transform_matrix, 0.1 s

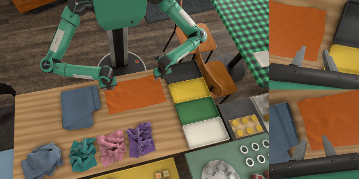R 501 -175 146, 0 0 -100, 0 100 0, 43. L 502 189 144, 0 0 -100, -1 100 0, 46. Base. Camera 1034 -170 1293, -39 13 -91, 25 97 3
right matrix: -1.000 0.003 -0.001 0.501 0.003 1.000 -0.005 -0.175 0.001 -0.005 -1.000 0.146; gripper: 0.043
left matrix: -1.000 -0.006 -0.002 0.502 -0.006 1.000 0.003 0.189 0.002 0.003 -1.000 0.144; gripper: 0.046
base: 0.000 0.000 0.000

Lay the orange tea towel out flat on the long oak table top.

right matrix: -1.000 0.002 -0.002 0.454 0.002 1.000 -0.004 -0.172 0.002 -0.004 -1.000 0.154; gripper: 0.057
left matrix: -1.000 -0.005 -0.002 0.453 -0.005 1.000 0.000 0.185 0.002 0.000 -1.000 0.153; gripper: 0.057
